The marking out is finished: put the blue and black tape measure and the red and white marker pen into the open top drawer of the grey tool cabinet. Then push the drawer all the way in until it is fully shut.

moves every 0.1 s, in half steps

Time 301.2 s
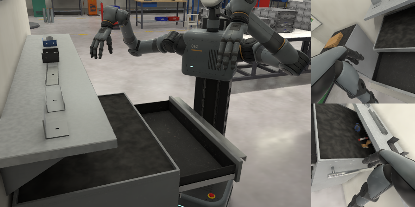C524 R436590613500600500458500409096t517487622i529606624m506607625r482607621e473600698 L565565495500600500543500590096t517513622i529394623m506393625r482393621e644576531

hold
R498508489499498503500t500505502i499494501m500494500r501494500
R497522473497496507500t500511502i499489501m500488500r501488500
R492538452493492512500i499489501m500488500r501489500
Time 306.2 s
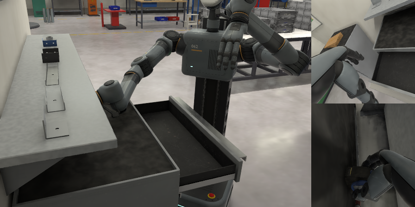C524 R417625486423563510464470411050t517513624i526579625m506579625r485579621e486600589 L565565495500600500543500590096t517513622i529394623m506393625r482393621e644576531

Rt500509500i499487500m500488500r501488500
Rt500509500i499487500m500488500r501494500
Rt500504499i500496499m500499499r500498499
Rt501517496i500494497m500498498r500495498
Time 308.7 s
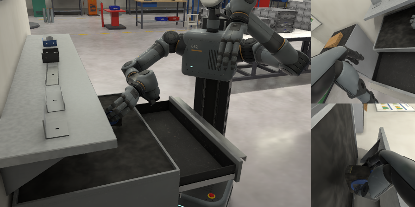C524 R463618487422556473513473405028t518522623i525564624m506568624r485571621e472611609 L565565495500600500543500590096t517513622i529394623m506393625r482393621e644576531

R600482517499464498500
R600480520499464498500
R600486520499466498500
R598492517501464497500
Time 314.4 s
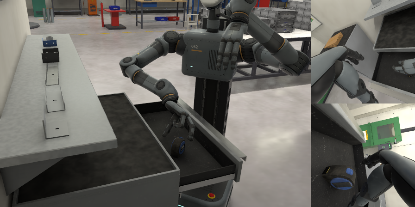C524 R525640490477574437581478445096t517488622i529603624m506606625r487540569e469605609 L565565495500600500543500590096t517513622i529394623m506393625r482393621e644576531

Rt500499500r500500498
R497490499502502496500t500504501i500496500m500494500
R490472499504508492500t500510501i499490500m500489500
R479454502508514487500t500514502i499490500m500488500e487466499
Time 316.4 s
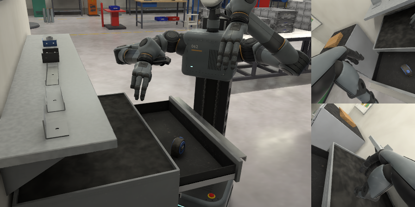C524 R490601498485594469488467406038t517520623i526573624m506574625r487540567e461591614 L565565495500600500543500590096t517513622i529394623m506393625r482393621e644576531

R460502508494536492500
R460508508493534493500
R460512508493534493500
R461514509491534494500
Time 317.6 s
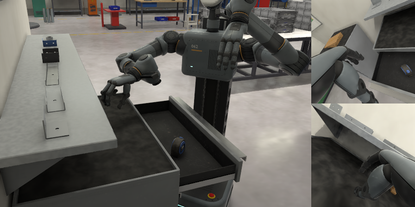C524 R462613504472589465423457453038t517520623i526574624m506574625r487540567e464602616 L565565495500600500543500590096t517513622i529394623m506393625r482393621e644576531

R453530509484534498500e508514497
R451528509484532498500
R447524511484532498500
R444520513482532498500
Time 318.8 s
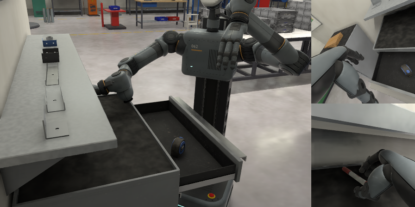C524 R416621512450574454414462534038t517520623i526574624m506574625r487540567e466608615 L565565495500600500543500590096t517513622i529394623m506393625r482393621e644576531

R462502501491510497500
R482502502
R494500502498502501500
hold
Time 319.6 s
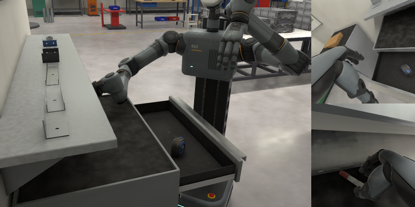C524 R411622512449572453415465539038t517520623i526574624m506574625r487540567e467608613 L565565495500600500543500590096t517513622i529394623m506393625r482393621e644576531

R499518496500494500500
R482520491501494502500
R471518488503496501500
R471514488
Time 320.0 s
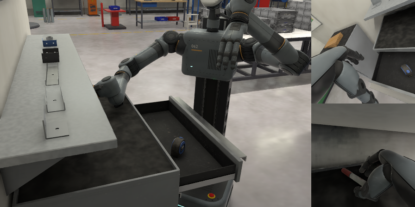C524 R407626510450573453414464536038t517520623i526574624m506574625r487540567e468608613 L565565495500600500543500590096t517513622i529394623m506393625r482393621e644576531

R473512492500498500500
R476508492
R479506494
R486504497
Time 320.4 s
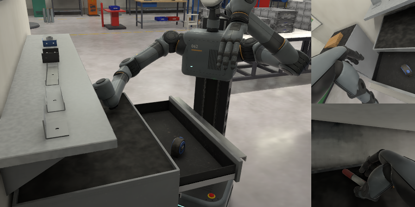C524 R402628508451573452413464535038t517520623i526574624m506574625r487540567e469607610 L565565495500600500543500590096t517513622i529394623m506393625r482393621e644576531

R492502498
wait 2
Rt499499500
hold
R500502500t499505500i500496500m500495500
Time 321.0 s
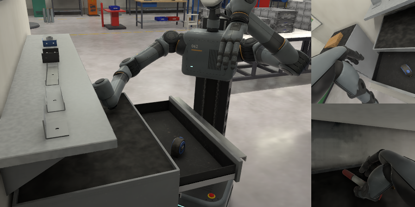C524 R401628508451573452413464535037t517520623i526573624m506574625r487540567e469607610 L565565495500600500543500590096t517513622i529394623m506393625r482393621e644576531

R500506500
Ri500496500m500495500
R497506499t499503500i500496500m500495500
R497508499t499503500i500496500m500495500
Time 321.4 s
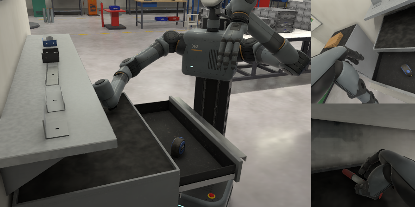C524 R401629508451572452413464535024t518527623i525568624m506567625r487540567e469607610 L565565495500600500543500590096t517513622i529394623m506393625r482393621e644576531

R498508501t499503500i500496500m500495500
R498508501t499503500i500496500m500495500
Rt499502500i500496500m500495500
Rt498502500i500496500m500495500
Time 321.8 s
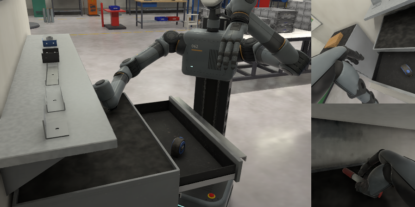C524 R402629508451572452413465535014t519531623i525563625m506561625r487540567e470607610 L565565495500600500543500590096t517513622i529394623m506393625r482393621e644576531

Rt498502500i500496500m500495500
Rt498502501i500495500m500499500
Rt498497500i500495500
Ri500495500
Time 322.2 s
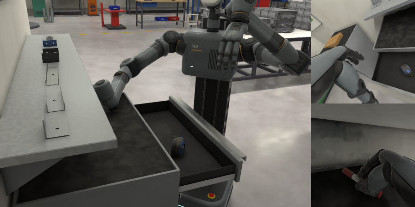C524 R402629508451572452413464535011t518532624i525559625m506560625r487540567e470607610 L565565495500600500543500590096t517513622i529394623m506393625r482393621e644576531

Rt499502500i500499500m500497499
Rt499507499i500499499m500496499r500500499
R501504502500498500500t499509499i500499499r500500497
R507502503500494500500t499508498i500497499m500495498
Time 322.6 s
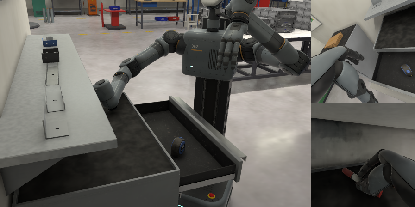C524 R402629508451572451413464535009t518533624i525559625m506560625r487540565e469608610 L565565495500600500543500590096t517513622i529394623m506393625r482393621e644576531

R518498505500488500500t499508498i500495499r500500497e480500531
R530496509500480500500t500508497i500495498m500493497r500500497
R541496511500472500500t500510497i500495498m500492497r500500497
R549498513500468500500t501509498i500497499r500500497
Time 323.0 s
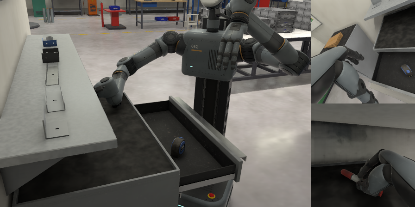C524 R410629510460572444409464519007t518534623i524556624m506559625r487540561e464609620 L565565495500600500543500590096t517513622i529394623m506393625r482393621e644576531

R557500513500466500500t501509498r500500497
R559500513500464500500
R557496513500462500500t500509497i500497499r500501498
R557490513500462500500e480482559
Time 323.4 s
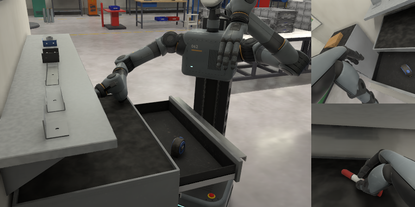C524 R423628512476572435407464494006t518535624i524556624m506559626r487541558e460609634 L565565495500600500543500590096t517513622i529394623m506393625r482393621e644576531

R555482514502462499500
R554476512501464497500m500492496r500501499
R554472509499464498500
R554468509500464500500
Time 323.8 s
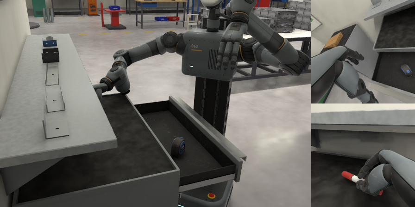C524 R436623514495572431412464469005t518535623i524555624m506559625r487542557e456604644 L565565495500600500543500590096t517513622i529394623m506393625r482393621e644576531

R547474509500470500500t500508498i500499500r500501499
R532482508500478500500t500509497
R517490503500488500500t500507498i500501500
R507496500t500506498m500493497
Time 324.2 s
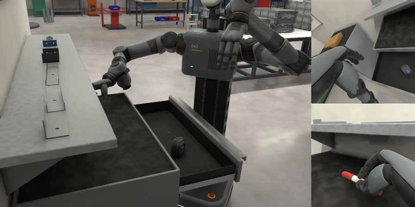C524 R442620516504572431417464457005t518535623i524555624m506559625r486543556e455599650 L565565495500600500543500590096t517513622i529394623m506393625r482393621e644576531

Rr500500501
R500500500t499503499i500502501m500494498r500499502
R498500501500498500500i500500501r500499503
Ri500499500m500495498
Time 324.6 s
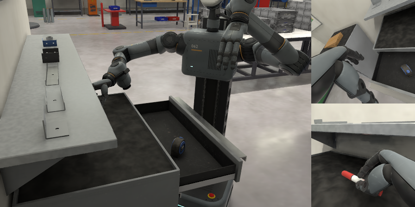C524 R443620515505572431417464456007t518534623i524557625m506559625r487542558e455599650 L565565495500600500543500590096t517513622i529394623m506393625r482393621e644576531

R500498500r500499502
R506496501e497492499
R517492503502500499500
R537488504503496498500
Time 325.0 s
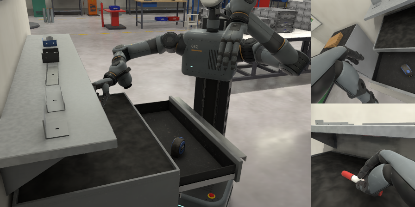C524 R445618516506573432418465456007t518533623i524555624m506559625r487541560e454598650 L565565495500600500543500590096t517513622i529394623m506393625r482393621e644576531

R563488504508488497500
R583494502512480497500
R590502502514472493500t499505499e494474494
R593506505515468490500e495470496
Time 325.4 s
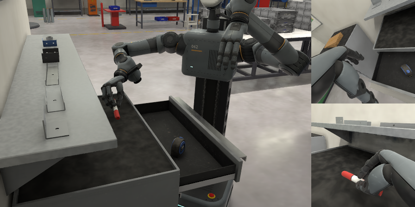C524 R464618517520578441425473439007t518533624i524555624m506559625r487541560e453594649 L565565495500600500543500590096t517513622i529394623m506393625r482393621e644576531

R594502507512468489500t500506499m500495497e497474495
R597496512509468489500t500507498i500499500m500494497r500501499
R600498517508466487500t500508498r500501498
R599502518504466485500t500509497i500498499m500493497
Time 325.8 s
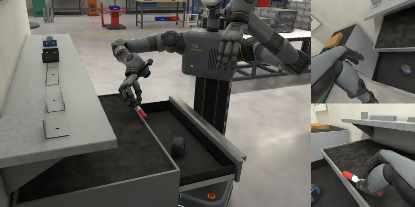C524 R487618520540579453441483421006t518534624i524554624m506559625r487542559e453590648 L565565495500600500543500590096t517513622i529394623m506393625r482393621e645575531

R597512519502466484500m500492496r500501498
R590530517502468484500
R585548513501468487500
R572560510499472488500r500500499
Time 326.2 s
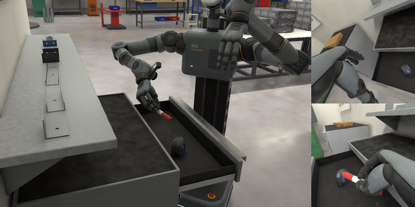C524 R505624523556575464458489410005t518535623i524553623m506558625r486543557e453593647 L565565495500600500543500590096t517513622i529394623m506393625r482393621e645575531

R556568508499476491500e506532487
R544574504498480494500e507534486
R534580501497484495500t500508498m500493497e513540487
R529578500498488497500t500507498i500501500e516542487
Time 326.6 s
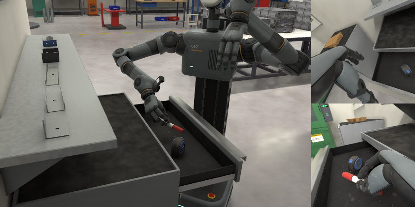C524 R516641524565571473472489405005t518535623i524553623m506558625r486543556e455601643 L565565495500600500543500590096t517513622i529394623m506393625r482393621e644576531

R523570499499492498500t500508498i500500501e516542487
R518556495499494498500t500507498e514536488
R511540495t500503499i500501500m500495498r500500501
R506528498r500499502
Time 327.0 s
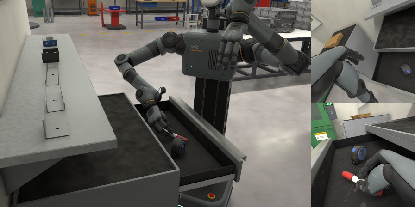C524 R520653523567570476477489403005t518534623i524554624m506559625r486543557e458609641 L565565495500600500543500590096t517513622i529394623m506393625r482393621e644576531

R500516500r500499503
R500508500t500505499
Rt500506499i500499500r500500501
Rt500505499
Rt500506499
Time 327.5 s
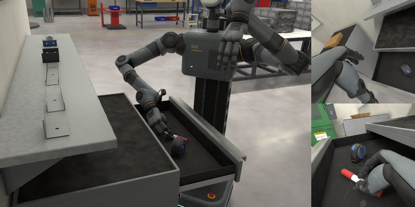C524 R520656523567570476476489403006t519534624i524555624m506558625r487542559e459611641 L565565495500600500543500590096t517513622i529394623m506393625r482393621e644576531

Rt500506498m500494497r500500499
Rt500503499m500497499
Rt500499500i500500499m500500501r500500501
Rt500499500i500501500m500501500r500500501
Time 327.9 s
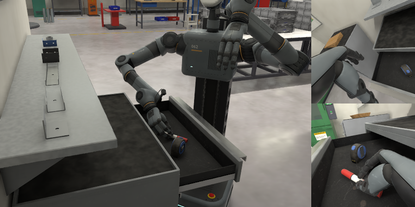C524 R520656523567570476476489403007t519533624i524555624m506559625r487542559e459611641 L565565495500600500543500590096t517513622i529394623m506393625r482393621e644576531

Rt500498500i500502500m500502500
Rt500498500i500503501m500503500
Rt500497500i500504500m500503500
Rt499491500i501510501m500510500r500499502
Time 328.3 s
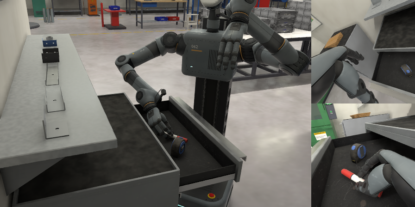C524 R520656523567570476476489403014t519530624i525559624m506561625r487542560e459611641 L565565495500600500543500590096t517513622i529394623m506393625r482393621e644576531

Rt499488500i501515501m500517499r500499505
Rt499491500i501513501m500517499r500499505
Rm500506500r500499504
Rt499499500m500499501
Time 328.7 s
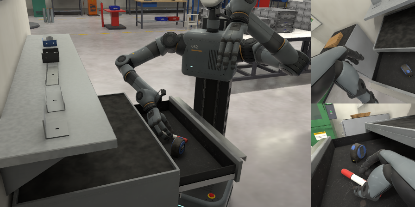C524 R520656523567570476476489403039t518520624i526573625m506578624r487540565e459611641 L565565495500600500543500590096t517513622i529394623m506393625r482393621e644576531

Rr500500502
Rm500498500
hold
R503492501
R506478501503502501500
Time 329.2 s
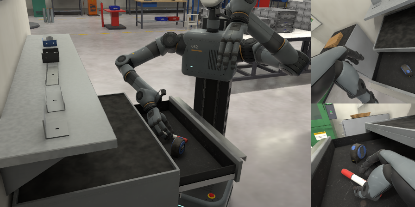C524 R520656523567570476476489403038t517520624i526574625m506574625r487540567e459611641 L565565495500600500543500590096t517513622i529394623m506393625r482393621e644576531

R516458499508506504500
R531438499511510509500
R549424498514510514500
R568422498516508521500
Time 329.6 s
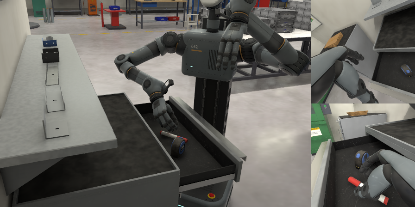C524 R526643523561576477471495405038t517520624i526574625m506574625r487540567e459608637 L565565495500600500543500590096t517513622i529394623m506393625r482393621e644576531

R583430498517508525500
R591446499516510528500e533482394
R598458502512512528500e548482384
R603466506510514529500e564482380
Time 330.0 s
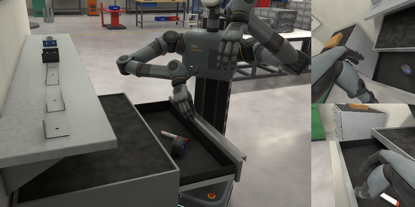C524 R545631523543588482464499407038t517520624i526574625m506574625r487540567e465605614 L565565495500600500543500590096t517513622i529394623m506393625r482393621e644576531

R602478509510516529500e583484382
R603488506507518529500e599482388
R603506506503520527500e612484401
R602524504499522527500e624488415
